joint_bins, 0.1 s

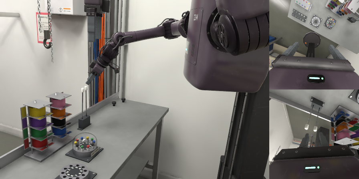R joints 47 82 -60 98 -45 -24 91, 552 -485 1092, 56 -17 -81, 0 98 -21, 36. L joints 160 -4 -136 95 -28 65 -162, 443 -31 1364, 0 0 -100, 0 -100 0, 110. Torso joints 919. Base. Camera 312 738 1424, -1 -96 -29, -100 -1 6

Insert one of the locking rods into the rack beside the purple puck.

126 120 138 120 115 125 152 84 128 128 128 128 128 128 128 255 129 128 128 128
